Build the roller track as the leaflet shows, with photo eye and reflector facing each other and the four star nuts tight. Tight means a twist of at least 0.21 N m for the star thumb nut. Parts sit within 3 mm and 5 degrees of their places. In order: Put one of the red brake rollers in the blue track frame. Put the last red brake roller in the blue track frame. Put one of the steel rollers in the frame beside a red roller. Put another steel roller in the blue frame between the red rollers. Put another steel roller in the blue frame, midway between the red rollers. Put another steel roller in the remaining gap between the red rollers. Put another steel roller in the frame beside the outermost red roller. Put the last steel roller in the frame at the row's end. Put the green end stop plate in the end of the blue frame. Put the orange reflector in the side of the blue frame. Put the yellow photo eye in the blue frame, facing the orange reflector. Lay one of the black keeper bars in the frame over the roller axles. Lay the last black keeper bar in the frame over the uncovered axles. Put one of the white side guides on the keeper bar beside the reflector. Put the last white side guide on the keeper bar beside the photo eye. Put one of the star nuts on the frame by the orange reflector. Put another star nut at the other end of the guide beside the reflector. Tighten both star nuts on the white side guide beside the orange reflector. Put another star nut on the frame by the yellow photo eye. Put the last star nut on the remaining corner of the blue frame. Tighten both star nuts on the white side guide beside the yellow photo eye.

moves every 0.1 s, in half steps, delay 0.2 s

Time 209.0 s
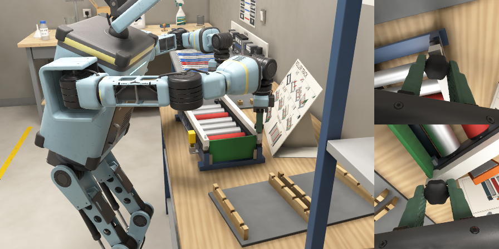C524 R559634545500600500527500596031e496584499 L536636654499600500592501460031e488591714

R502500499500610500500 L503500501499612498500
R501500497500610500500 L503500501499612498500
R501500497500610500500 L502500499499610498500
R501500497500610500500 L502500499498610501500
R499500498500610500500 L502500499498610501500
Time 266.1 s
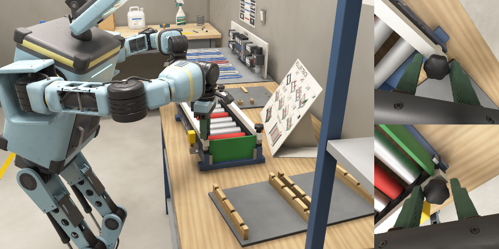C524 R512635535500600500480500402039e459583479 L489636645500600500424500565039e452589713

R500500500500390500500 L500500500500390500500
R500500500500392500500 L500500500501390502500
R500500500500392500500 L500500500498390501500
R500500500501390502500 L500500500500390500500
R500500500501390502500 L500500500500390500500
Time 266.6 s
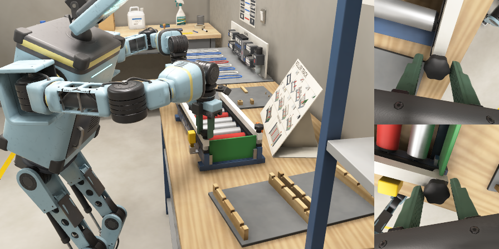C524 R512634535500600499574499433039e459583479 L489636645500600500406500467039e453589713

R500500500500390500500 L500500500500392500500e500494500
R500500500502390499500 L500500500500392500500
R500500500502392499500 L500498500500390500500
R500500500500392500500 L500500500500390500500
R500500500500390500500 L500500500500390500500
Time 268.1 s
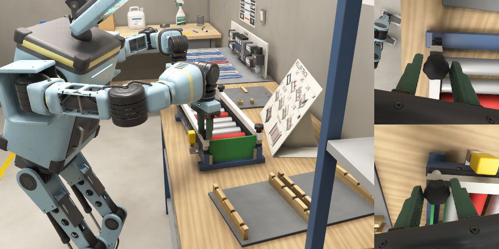C524 R512635535500600500449500586039e459585479 L489636645500600500600500504039e453589713

R500500500500500500482 L500500500500500500482
hold
hold
hold
hold
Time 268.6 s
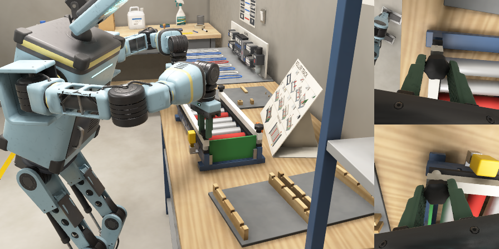C524 R512635535500600500448500585031e459585479 L489636645500600500600500506031e453589713

hold
R500500500500544500500 L502500499500544500500
R500500500500586500500 L502500499500588500500
R500500500500600500500 L502500499500602500500
R500500500500602500500e500492500 L502500499500604500500
R500500500500602500500 L502500499500604500500
R500500500500602500500 L502500499500604500500e497494504
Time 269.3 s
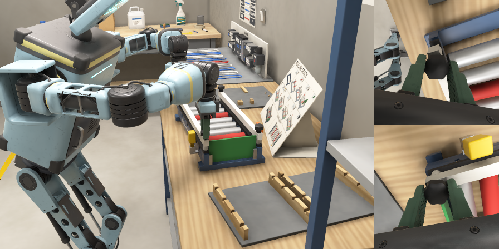C524 R512635535500600500496500600031e459586479 L489636645500600500590500456031e453589713

R500500500500602500500 L502500499500604500500
R500500500500602500500 L500500500500604500500
R500500500500604500500 L500500500500602500500
R499500498500604500500 L502500499500602500500
R499500498500602500500 L502500499500604500500
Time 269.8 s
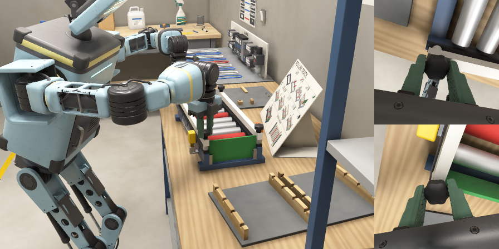C524 R512635535500600500580500559031e458584479 L489636645500600500513500401031e452589713

R499500498500602500500 L500500500500604500500
R500500500500602500500 L500500500500602500500
R499500498501602502500e500492500 L500500500500602500500
R499500498501602502500 L502500499500604500500e502494499
R499500498500602500500 L502500499500604500500
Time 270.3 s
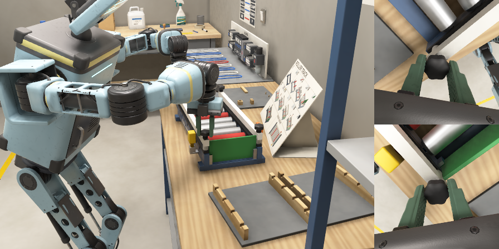C524 R512635535501600500594499467031e458584479 L489636645500600500425500434031e452589713

R499500498501602502500 L500500500500602500500
R499500498501602502500 L500500500500602500500
R499500498500602500500 L500500500500602500500
R499500498501604502500 L502500499500604500500
R499500498501604502500 L502500499500604500500
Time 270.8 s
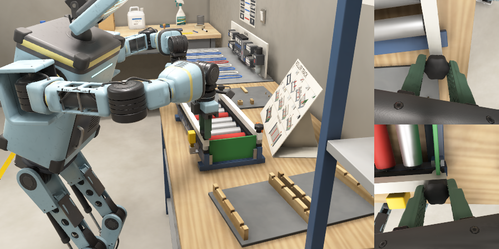C524 R512635535501600500526500403031e458583479 L489636645500600500403500525031e452589713

R500500500500602500500 L502500499500602500500
R500500500500602500500e500490500 L502500499500602500500e500494500
R500500500500602500500 L502500499500604500500
R500500500500602500500 L502500499500604500500
R500500500500598500500 L502500499500598500500
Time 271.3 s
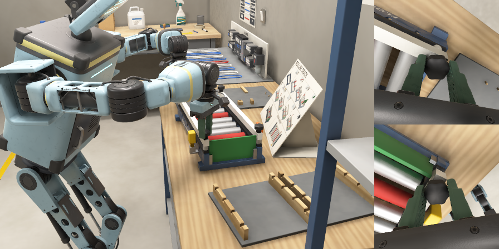C524 R512635535500600500435500424031e458582479 L489636645500600500466500594031e452589713

R500500500500578500500 L502500499500578500500
R500500500500554500500 L502500499500554500500
R500500500500528500500 L500500500500530500500
R500500500500510500500
hold
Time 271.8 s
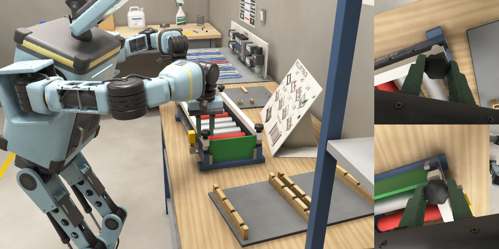C524 R512635535500600500400500491031e458581479 L489636645499600500542500591031e453589713

hold
R500500500500502500510 L500500500500502500510
hold
hold
hold
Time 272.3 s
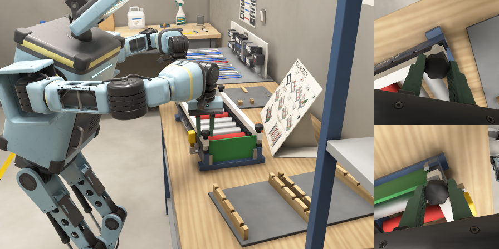C524 R512635535500600500400500495031e458581479 L489636645499600500546500589038e453589713

hold
hold
hold
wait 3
R500480500 L500478500
R496458497 L502454499500498500500
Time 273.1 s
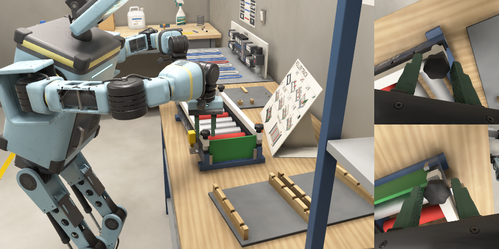C524 R512635535500600500400500495041e458581479 L489636645499600500546500589041e453589713

R484440484500494500500 L508434493500490500500
R468434467500488500500 L514424488500480500500
R453442451500482500500 L518430483500472500500e531476481
R442456440501478502500 L518448483500470500500
R440464439501476502500 L515466485500478500500
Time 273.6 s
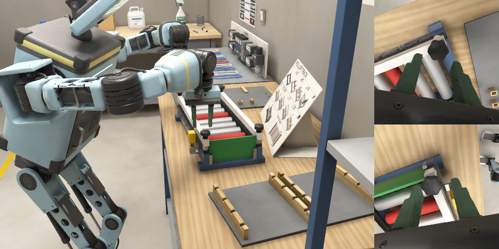C524 R508623532501600500400501491041e456575475 L491623644500600500539500592041e457587710

R445470446500478500500 L510480490501486502500
R460478460500484500500 L505490497
R475486475499490503500 L503498501500498500500
R487494489 L501500502
hold
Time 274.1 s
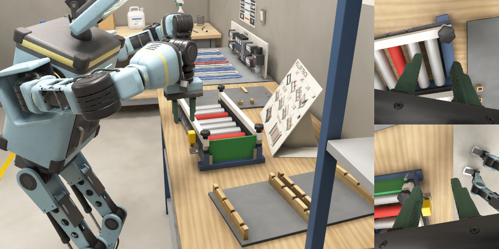C524 R494613517501600500404501472041e443572460 L494614640499600500522500597041e462583706

R500500500500500500500
hold
hold
hold
hold
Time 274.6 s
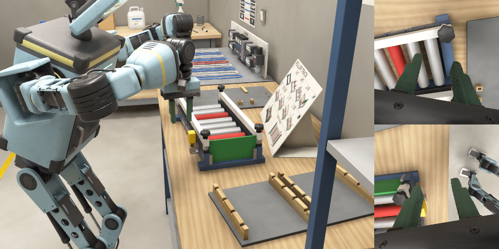C524 R492613516500600500405500470041e442572458 L494614640499600500522500598041e462583706

hold
hold
hold
hold
hold
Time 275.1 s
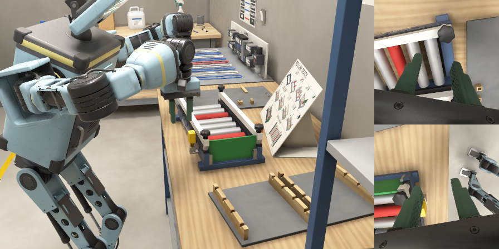C524 R492613516500600500405500470041e442572458 L494614640499600500522500598041e462583706

done
